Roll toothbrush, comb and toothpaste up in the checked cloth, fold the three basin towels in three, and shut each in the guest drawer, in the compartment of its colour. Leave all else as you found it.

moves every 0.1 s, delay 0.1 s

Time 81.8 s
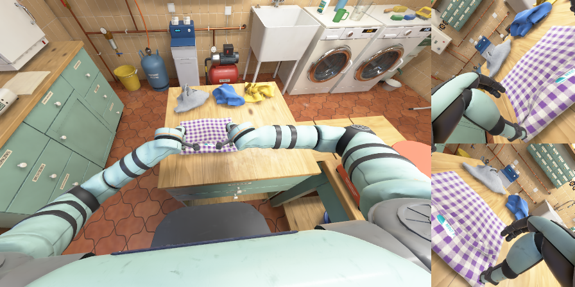C558 R518629334496599509497490599066t513500605i518578606m503578605e593580298 L464628333498600507509507401066t513500605i518421605m503422605e408605268 E494554

hold
R500498498
R500498498
hold
hold
R493504499498500506500t500499500i500502500m500502500 L508505500499500494500t500501500i500499500m500499500
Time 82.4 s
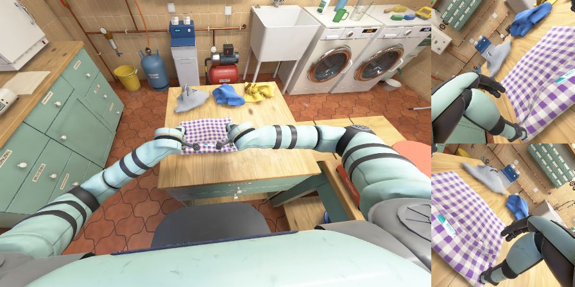C558 R518629334496599509497490599066t513499605i518578606m503578605e594580298 L464628333498600507509507401066t513500605i518421605m503421605e408605268 E494554

R486510498496500512500t500498500i500503500m500503500 L516511501498501487500t500503500i500497500m500497500
R484512498495499514500 L519513501498501485500
R483512498495499515500t500497500i500503500m500503500 L520513501499501484500t500503500i500497500m500497500e500502497
R484512498495500515500 L520513501499501484500
R485511498495499514500 L517513501498500485500
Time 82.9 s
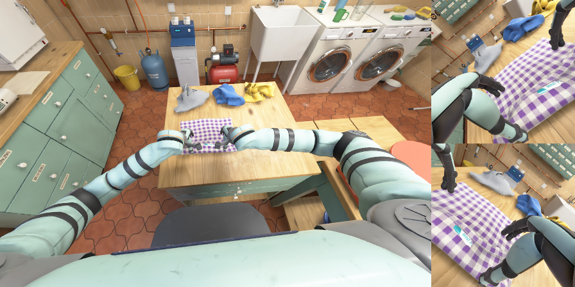C558 R510635333476597502497497600071t513497605i518581606m503581605e593584296 L473635334519598503508502400072t513503605i518418605m503419605e408606266 E494554

R491511498497499509500 L511512500499500491500
R498512499 L504512499
R501512499 L500511499500500499500
R501511499 L500510499
R501508499 L500508498
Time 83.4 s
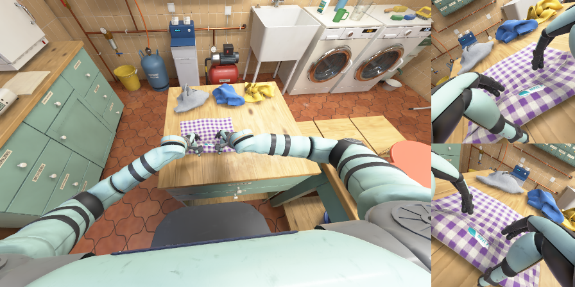C558 R506642333463593498496501600074t512496605i518583606m503582605e593589293 L479643334533594501508498400074t513504605i518417605m503418605e410608264 E494554

R500505498 L500505498
R500504498 L500503499
R500503498 L500503500
R500501498
hold
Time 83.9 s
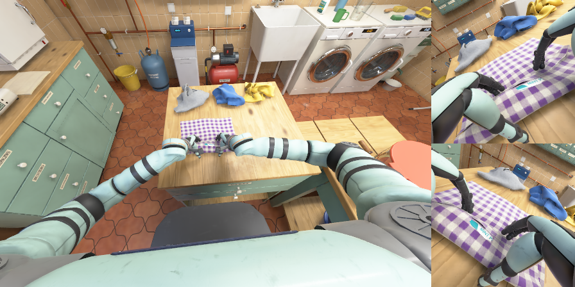C558 R506646333463593498497501600074t512496605i518583606m503582605e592591291 L479647334533594501508498400074t513504605i518417605m503418605e410609263 E494554

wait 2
Rt500499500
Rt500504500i500496500m500496500 Lt500496500i500505500m500505500
R500499499 L499499498
Rt500503500i500496500m500496500
Rt500502500i500498500 Lt500501500i500499500m501500500
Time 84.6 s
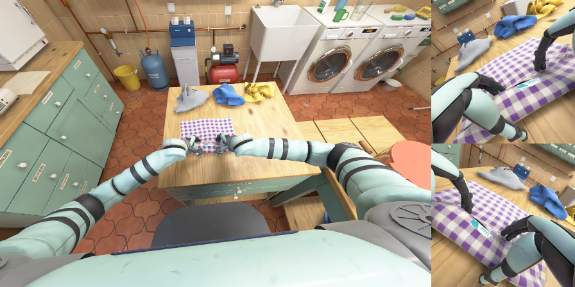C558 R506646332463593498497501600067t513499605i518579606m503579605e592591291 L479647334533594501508498400066t513501605i518422605m503422605e410609263 E494554

Rt500499500i499500500m500499500 Lt500496500i500503500m500502500
Rt500505500i500497500m500498499 Lt500499500i500501500m500501500
Rt500501500i500501500m501500500 Lt500498500i500502500
Rt500502500i500498500m500499500 Lt500494500i500504500m500503499
Ri500500499 Lt500501500i500501500m500501500
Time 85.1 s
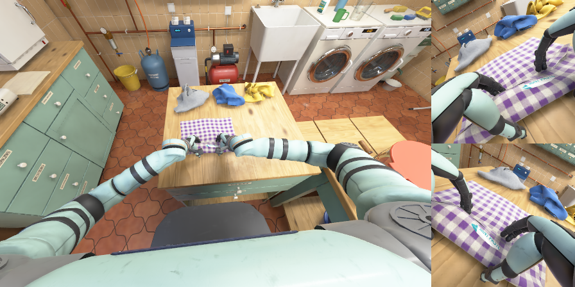C558 R506646332463593498497501600063t513502605i518577606m504578605e592591291 L479647334533594501508498400063t513499605i518423605m503423605e410609263 E494554

Rt500501500i500499500m500498500 Lt500496500i500503500m500502500
Rt500505500i500497500m500497500 Lt500502500i500497500m500498501
Rt500500499i500501500m500499500 Lt500502499i500500499m500501500
Rt500502499i500496500m500495500 Lt500498500i500503500m500503500
Rt500502500m500496500 L500499499i500504500
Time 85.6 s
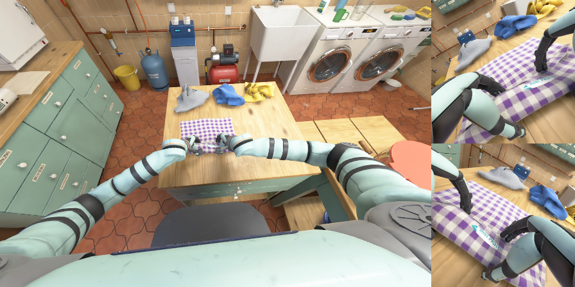C558 R506646332463593498497501600059t513504605i518576605m503576605e592591291 L479647334533594501508498400060t513498605i518425605m503424605e410609263 E494554

Ri500497500m500498500 Lt500499500i500502500m500501500
Rt500508500i500495500m500497500 Lt500496500i500504500m500501500
Rt500501500i500499500m500499500 Lt499499500i500501500m500501500
Rt500505500i500497500m500497500 Li500502500
R499498498t500502500i500496500m500495500 Lt500495500i500504500m500503500
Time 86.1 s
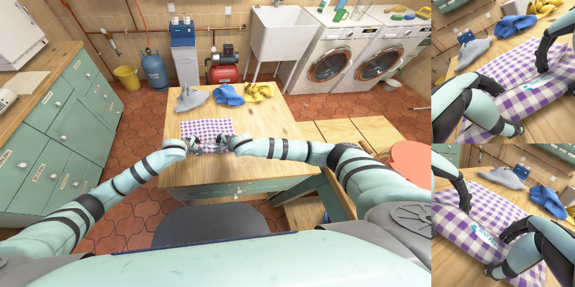C558 R506646332463593498497501600050t513508605i518571605m504572605e592591291 L479647334533594501508498400053t513494605i518430605m503427605e410609263 E494554

Rt500504500 L500499498t500497500m500505500
Ri500498500m500499500 Lm500505500
R500499499t500507499i500496499m500498499 Lt500497500m500504500
Rt500509499i500495499m500497499 Lt500498500i500502500m500501500
Ri500495500 Lt500494500i500505500m500501500
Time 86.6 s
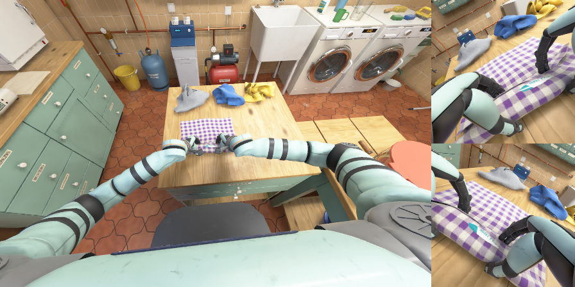C558 R506646332463593498497501600041t513513604i518566605m504568605e592591291 L479647334533594501508498400045t513490605i518433605m503433605e410609263 E494554

Ri500496500m500496500 Lt500501500i500501500
Lt500496500i500503500m500503500
Rt500504499i500496499m500496500 Lt500492499i500505499m500505499
R500499499i500496500 L499498499
Rt500505500i500496500m500497500 L499498498t500492498i500506499m500505499
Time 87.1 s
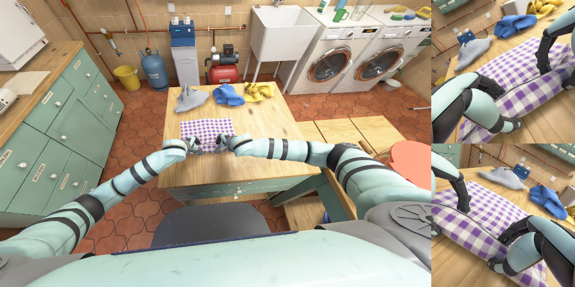C558 R506646332463593498497501600030t513519604i518561605m504563605e592591291 L479647334533594501508498400036t513485605i518437605m503436605e410609263 E494554

R500499498t500505500i500496500m500497500 L500499498t500493499i500506500
Ri500496500m500497500 L500499498m500503500
Rt501506499i500495499m500496499 Lt500494499m500503500
Lt500493499i500506499m500503500
Ri500495499m500496500 Li500507499m500504500
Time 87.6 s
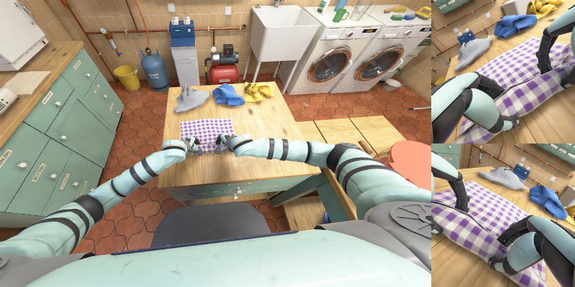C558 R506646332463593498497501600026t513521604i518559605m504561605e592591291 L478647333533594501508498400031t513483604i518439605m503440605e410610262 E494554

hold
Lt500492499
Rt500506499 Lm500503499
Rt500506499i500496499m500497499 Li500507499
Rt500506499
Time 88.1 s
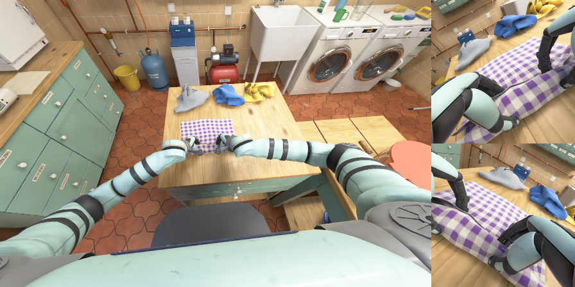C558 R506646332463593498497501600023t513522604i518557605m504559605e592591291 L478647333533594501508498400030t513483604i518440605m503441605e410610262 E494554

Rt500506499m500497499 Lt501491499
Lm500503500
hold
Ri499496500 Li499507499
Lt500491498m500503499
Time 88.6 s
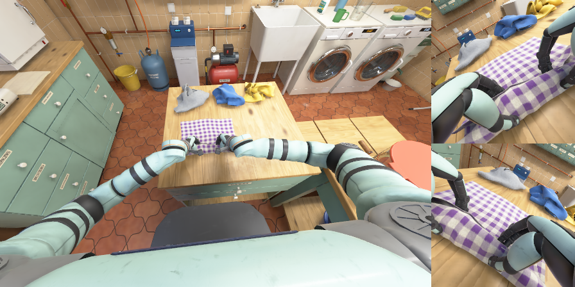C558 R506646332463593498497501600023t513522604i518557604m504559605e592591291 L478647333533594501508498400028t513482605i518441606m503443605e410609262 E494554

Rt501507499 Li499508498
Rm500497500
Ri500495499
Rt501508498m500497500
hold
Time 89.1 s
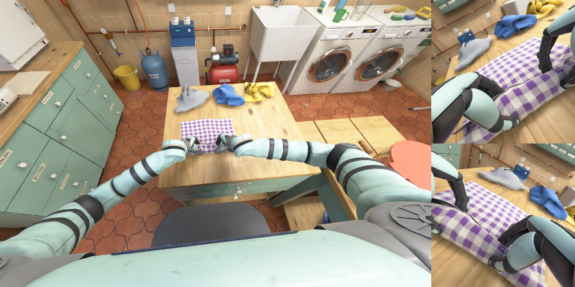C558 R506646332463593498497501600022t513522605i517556605m504558605e592591291 L478647333533594501508498400027t513483604i517442605m503443605e410609262 E494554

Ri500495499m500497499
hold
hold
Rt500509498
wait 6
R500499500495500500500e499492507 L500497500495500499500
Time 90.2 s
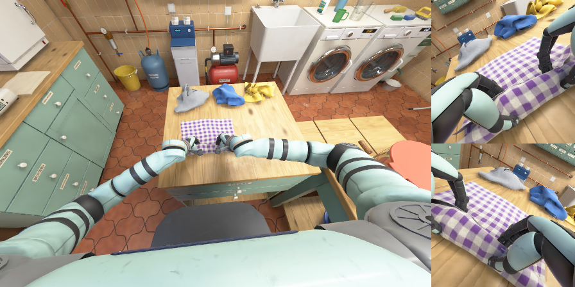C558 R506646332463593498497501600022t513521604i518555605m504557605e592591291 L478647333533594501508498400026t513482604i517442605m503444604e410609262 E494554

R500497500490500499500 L500496500491500499500
R500496500489500499500 L501496500489500499500
R500496499488500499500 L500496500489500499500t501491499
R500496499488500499500 L500495500489500499500
R500495500489500499500 L500495499489500499500
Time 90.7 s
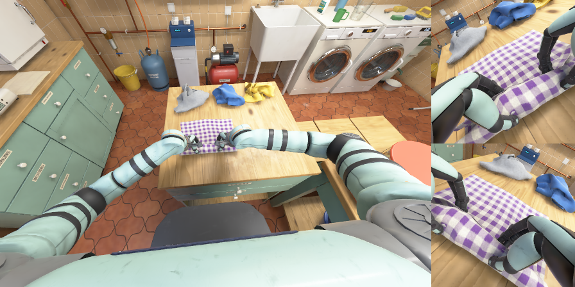C558 R506644332464591481497519598021t513522604i518556605m504557605e591586295 L478646333535593484508480402025t512481604i517442605m503444605e411607267 E494554

R500495500489500498500 L500496499489501499500
R500497500489500498500m500497500 L500496500489501499500m500502500
R500497500489500499500 L499496500489500499500e502490514
R499497499489499499500 L499497500489500499500
R499497498489499499500 L499498500489500499500i500507499m500502500
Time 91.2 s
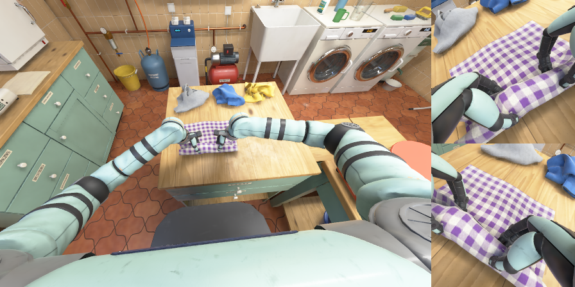C558 R506642332466586462498540592020t512523604i518555605m504556605e589581300 L478645332536586464507459409023t513480604i517442605m503445605e412603274 E494554

R500497499489500499500 L500497500489500499500t500492499
R501497499488500499500t501506499 L500497499489500499500
R500497499488500499500i500496499 L500497499489500499500t500492498m500502499
R500498499488500498500t501506499 L500497499489500499500t500492498i500508498
R500499499488500498500t501506499i500497500 L500498499488500498500t500495499i500506499m500501500
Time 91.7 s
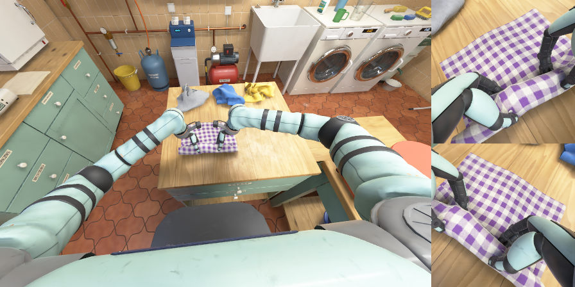C558 R506641331467576444498559581021t512522605i518555605m504556605e585578304 L479644331537576446506440420021t513478604i517443605m503447604e415599280 E494554

R500499499488500499500t501505499m500499500 L500499499488500498500t500497499i500505499
R500498498488500499500i500498500 L500498499488500499500
R500497498488500499500t500504499 L500498498488500499500
R500498498488500499500 L500498498488500499500
R500499498488500499500t500503499 L500499497489500499500
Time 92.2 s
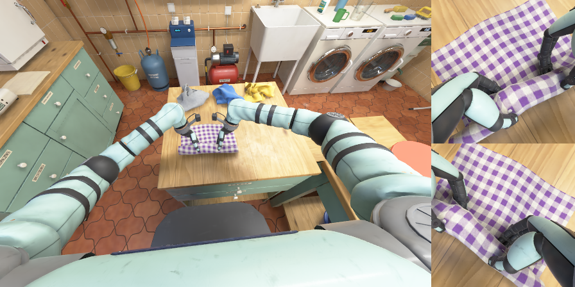C558 R506640331468561427499577564021t513522605i518556606m504556606e578577306 L479643330539559430505422437020t513479604i517444605m503447605e420595285 E494554

R500499499490500498500 L500500497490500499500
R500499499491500498500 L500499498491500499500
R500499497490500499500 L501499498491500499500
R501499497490500499500 L501500497491500499500
R500500497492499499500 L501500497492500499500
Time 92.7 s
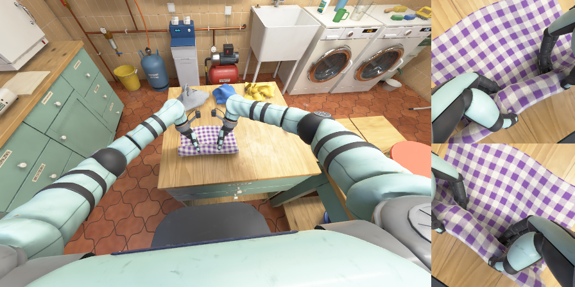C558 R506639331469545416501588547022t512522604i518556606m504556606e571578308 L479643329540544419503411454020t513479604i517444605m503447605e425592289 E494554

R499500498495499500500t501505499 L500499498495500500500
R499498499498500500500
R500498498 Lm500499500
R500499498
hold
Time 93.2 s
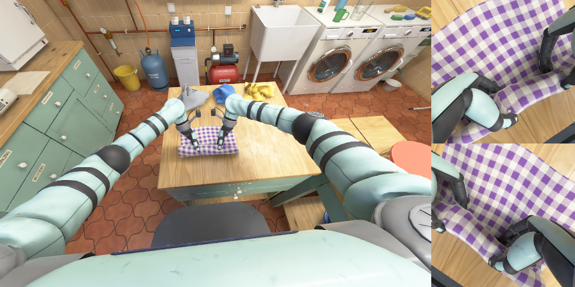C558 R506639331470540413501591541021t512522604i518556606m504556606e567579308 L479643329540538417503409459020t513479604i517445605m503448605e428591291 E494554

hold
R500498501505500500500t500503500 L500499501505500500500i500503500
R500498504511500501500t500501500i500500499m500501500 L499499503511500501500t500499500i501500500m500497501
R500498505512500502500t500495500i500506500m499506500 L499497504513500501500t500505501i500494500m500490501
R500498504512500502500t500499500i500503500m499502500 L499497504512500501500t500502501i500497500m500494501
R500498504513500501500t501493500i500508500m500507500 L499497505512500501500t500508500i500492500m500491500
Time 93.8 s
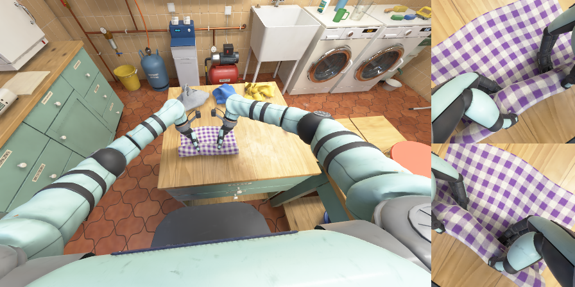C558 R506640332470550419500585553023t512521605i518557605m504557606e571578308 L479644330540549423504415448023t513479604i518443605m503444605e424592289 E494554

R499497504513500501500t501498500i500502500m500502500 L500497504513500501500t500501500i500497500m500497500
R499497504512500501500t500493500i500507500m500507500 L500497504513500501500t500506500i500492500m500492500
R499497504512501502500t500499500i500501500m500501500 L500497504512500501500t500501500i500499500m500497500
R499498504513500502500t500494500i500506500m500506500 L500497503512500501500t500506500i500495500m500493500
R500498504513500501500t500499500i500501500m500501500 L499498503513500502500t500502500i500500499m500499500
